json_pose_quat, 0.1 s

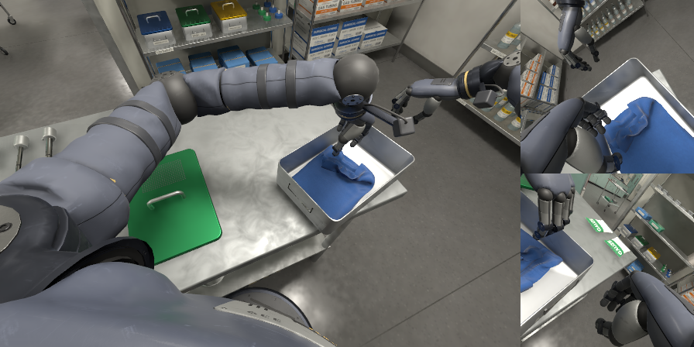R 697 -158 102, -1 10 -99, 34 93 9, 18, tips 15 30 124, 21 63 126, 4 64 125, -13 64 121, -27 66 109. L 526 -27 114, -11 12 -99, -87 47 16, 43, tips 15 -18 124, 21 -81 125, 4 -71 125, -13 -73 122, -27 -75 109. Camera 116 26 539, 51 21 -83, 38 -93 0
{"right": {"position": [0.697, -0.158, 0.102], "rotation": [0.013, -0.173, -0.983, -0.050], "gripper": 0.018, "thumb": [0.015, 0.030, 0.124], "index": [0.021, 0.063, 0.126], "middle": [0.004, 0.064, 0.125], "ring": [-0.013, 0.064, 0.121], "little": [-0.027, 0.066, 0.109]}, "left": {"position": [0.526, -0.027, 0.114], "rotation": [0.017, 0.508, -0.857, -0.081], "gripper": 0.043, "thumb": [0.015, -0.018, 0.124], "index": [0.021, -0.081, 0.125], "middle": [0.004, -0.071, 0.125], "ring": [-0.013, -0.073, 0.122], "little": [-0.027, -0.075, 0.109]}}

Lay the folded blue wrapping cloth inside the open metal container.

{"right": {"gripper": 0.019, "thumb": [0.015, 0.030, 0.125], "ring": [-0.013, 0.064, 0.122]}, "left": {"position": [0.540, -0.033, 0.106], "rotation": [-0.009, 0.484, -0.872, -0.070], "gripper": 0.028, "thumb": [0.015, -0.027, 0.124], "index": [0.021, -0.069, 0.125], "middle": [0.004, -0.067, 0.125], "ring": [-0.013, -0.068, 0.122], "little": [-0.027, -0.071, 0.109]}}
